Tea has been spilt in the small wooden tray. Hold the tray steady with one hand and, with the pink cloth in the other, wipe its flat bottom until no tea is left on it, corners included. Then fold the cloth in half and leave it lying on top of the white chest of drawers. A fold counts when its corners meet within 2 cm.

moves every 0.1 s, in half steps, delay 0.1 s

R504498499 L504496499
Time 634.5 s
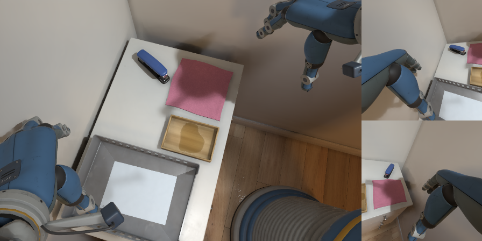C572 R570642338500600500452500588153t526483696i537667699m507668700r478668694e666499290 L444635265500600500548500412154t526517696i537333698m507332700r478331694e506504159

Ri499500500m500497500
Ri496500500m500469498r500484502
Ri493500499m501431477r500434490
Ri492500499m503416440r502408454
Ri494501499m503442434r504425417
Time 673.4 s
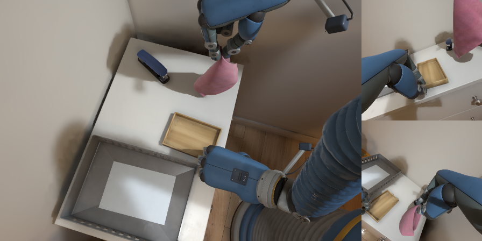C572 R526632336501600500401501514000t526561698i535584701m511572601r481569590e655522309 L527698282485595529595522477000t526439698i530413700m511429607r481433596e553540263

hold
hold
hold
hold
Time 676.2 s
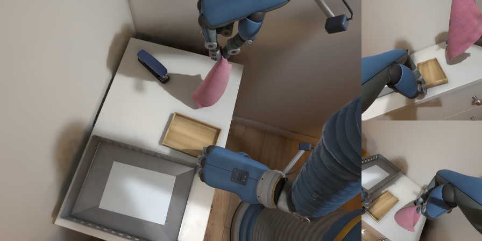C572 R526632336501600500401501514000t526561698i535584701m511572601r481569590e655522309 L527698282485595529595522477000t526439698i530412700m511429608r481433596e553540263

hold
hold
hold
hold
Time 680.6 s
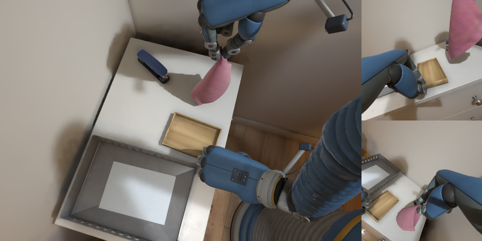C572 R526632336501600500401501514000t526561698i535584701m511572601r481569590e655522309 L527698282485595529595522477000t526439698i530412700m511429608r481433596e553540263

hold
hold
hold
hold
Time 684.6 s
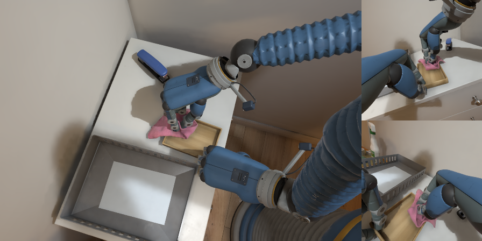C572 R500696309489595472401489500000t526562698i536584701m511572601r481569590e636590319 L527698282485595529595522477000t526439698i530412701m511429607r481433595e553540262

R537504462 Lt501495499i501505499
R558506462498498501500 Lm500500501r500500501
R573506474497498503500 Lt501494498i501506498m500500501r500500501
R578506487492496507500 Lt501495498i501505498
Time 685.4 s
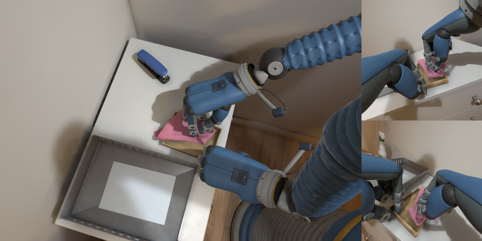C572 R517696304480593468402479501000t526562698i535584701m511572601r481569590e656588333 L527698282486595529595522477000t526439698i531412700m511429607r481433595e553540262

hold
R516508498
hold
hold
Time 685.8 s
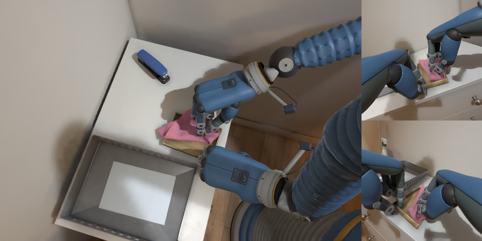C572 R520696304478591466403477501000t526562698i535584701m511572601r481569590e661592335 L527698282485595529595522477000t527439698i531413700m511429607r481433595e553540263

hold
Lt501494499
Lt501495499
Lr500500501
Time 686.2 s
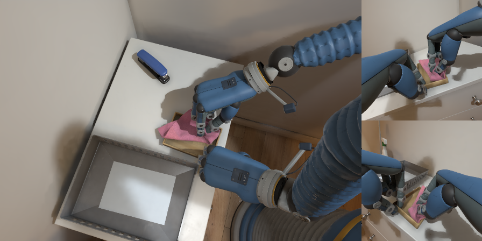C572 R520696304479591465403478501000t526562698i535584701m511572601r481569590e661592335 L527698282485595529595522477000t526439698i531413700m511429607r481433595e553540263

R507508497500498500500 Lt500497499i500503499
Lt500499500i500501500r500500499
L502494499t500501500i500499500r500500499
Lt500502500i500498500
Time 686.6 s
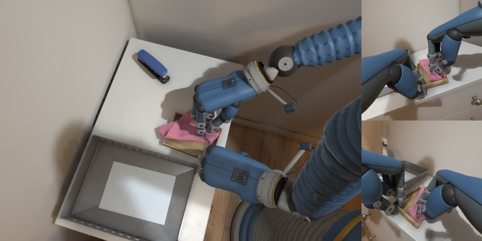C572 R520696304479591465403478500000t526562698i535584701m511572601r481569590e661592335 L527698282485595529595522477000t526440698i530412701m511429607r481433595e553540262

L502486499t500503500i500496500
L502470499t500505500i499494500m500500501r500500501
L499450496t500511500i498488500m500502505r500502506
L492434490t500509500i498489500m500501508r500502508
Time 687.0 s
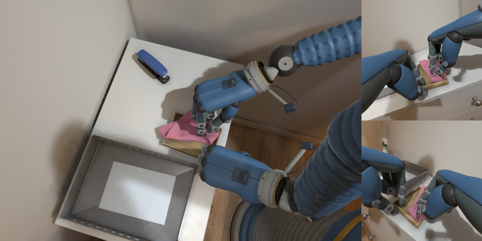C572 R520696304479591465403478500000t526562698i535584701m511572601r481569590e661592335 L527695282485595529595522477001t526445698i530407700m511429608r482433596e554538262

L480428482i499493500m500500508r500501508
L461426470m500501505r500500505
L452436465m500500504r500500503
L462456470
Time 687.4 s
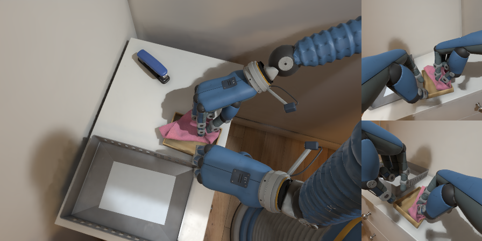C572 R520696304479591465403478500000t526562698i535584701m511572601r481569590e661592335 L523684279485595529595522477012t526452698i529398700m511431617r482435605e553527255

Lr500500501
L496492495
hold
Lm500500501
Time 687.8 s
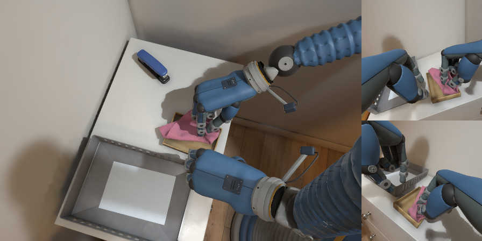C572 R520696304479591465402478500000t526562698i535584701m511572601r481569590e661592335 L519680276486595529595521477013t526453698i529398700m511430619r482435606e549521249

hold
hold
R512502491505510502500 L470498516493504494500t500497499i500503499
R519498488511520506500 L437500535487508488500t501494499i501506499m500500498r500500499
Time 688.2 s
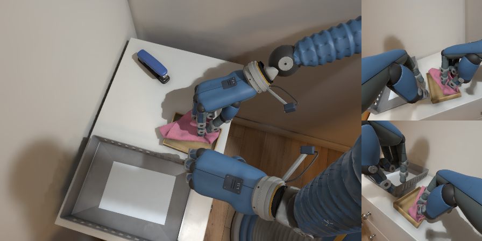C572 R521696304479591466403478501000t526562698i535584701m511572601r481569590e661591335 L518681277486595528595521476012t526452698i529399700m511430620r482435606e549521249

R526498484516528507500 L406498550483512483500t500496500i500503500m500499500r500500501
R530498482518530508500 L397496551481514479500t500498500i500501500r500501500
R530500482517530506500 L396494551482514481500r500500501
R530502484517530506500e426402441 L398494553481512484500
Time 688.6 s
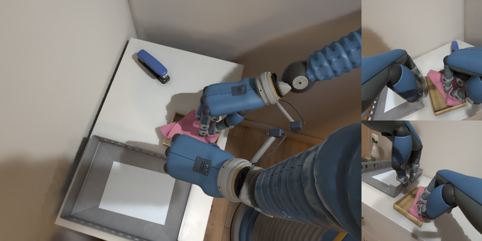C572 R523696303470592477405472514000t526562698i535584701m511572601r481569590e659578334 L505682284497598520595509469006t526448698i529402700m511430619r482436606e541515241

R529502487519532504500e421418434 L405500554480510486500
R528504489518530502500e419434431 L416508554479510489500
R521504494513522499500e441458448 L443524552477506496500
R514504499 L471536548477504502500
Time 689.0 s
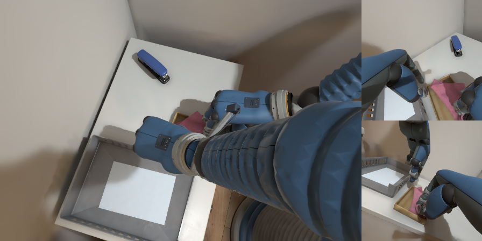C572 R526696302462592491410466528000t526562698i535584701m511572601r481569590e648563325 L490684292509599507593494463006t526448698i529402700m511429620r482435607e539514239

L497532536483502507500
R509502501503500497500
hold
R506502498
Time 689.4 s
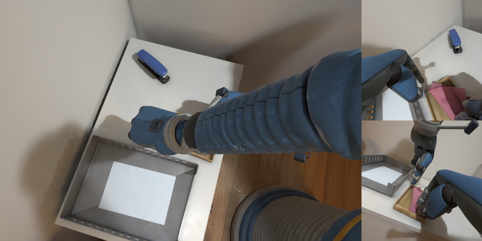C572 R527696302463593494411466530000t526562698i536584701m511572601r481569590e644560321 L488689297508600497592491462006t526448698i529402700m511429620r482435607e553523252

hold
hold
hold
L506510500501500502500
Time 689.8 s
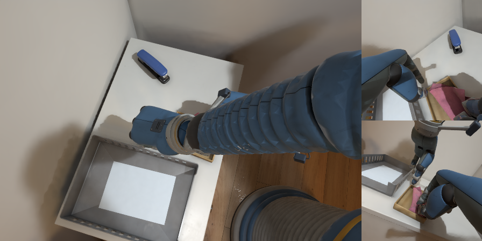C572 R527696302463593495411466530000t526562698i536584701m511572601r481569590e644559321 L488689297507600498592493462006t526448698i529402700m511429620r482435607e554523253

L511522500501498504500
L513532499
L511534500
L504530500
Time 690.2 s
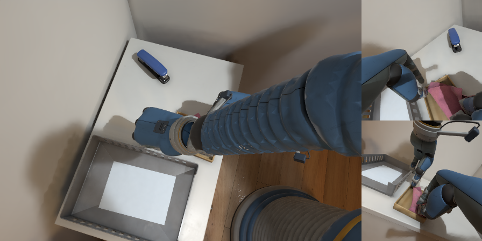C572 R527696302463593495411466530000t526562698i536584701m511572601r481569590e643559321 L489693297505600498593494463006t526448698i529402700m511429620r482435607e554525254

L502526499
L502518499
Le490520508
hold
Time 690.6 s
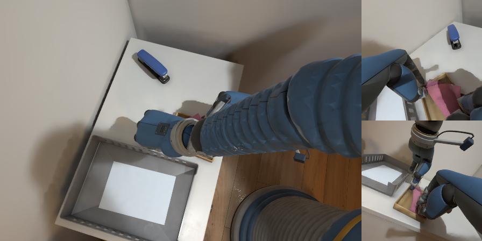C572 R527696302464593495411467530000t526562698i536584701m511572601r481569590e643559320 L489698298505600498593494463006t527448698i529402700m511429620r482435607e551530256

hold
hold
hold
Lt500496500i500504500
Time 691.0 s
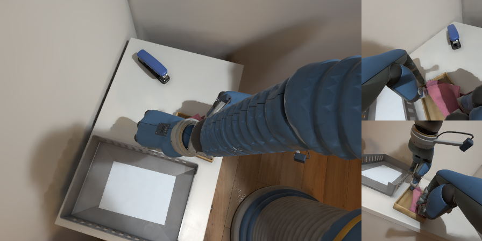C572 R527696302464593495411467530000t526562698i536584701m511572601r481569590e643559320 L489698298505600498593494463006t527448698i529402700m511429620r482435607e550529256

hold
Lt500496500
L501496497t500496500i501504500
Lt500496500
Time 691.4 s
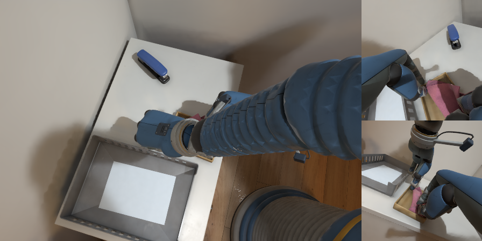C572 R527696302463593495411467530000t526562698i536584701m511572601r481569590e643559320 L489698298505600498593494463000t527443698i529406700m511429620r482435607e550529256

Lt499496500i500504500
Lt499496500i500504500
Lt499496500i500504500
Lt500498500i501504500
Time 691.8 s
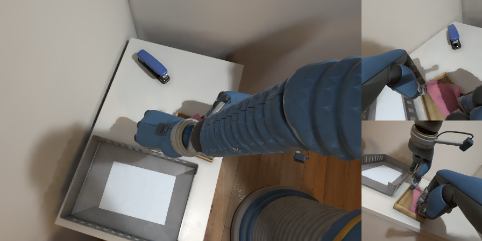C572 R527696302463593495411466530000t526562698i536584701m511572601r481569590e643559320 L489698297505600498593494463000t527440698i530411700m511429620r482435607e550529256

Lt500497499i500503499r500500499
Lt500492498i501506498m500501496r500500496
Lt500490497i501508497m500501495r500500495
Lt500494499i501505499m500501495r500500495
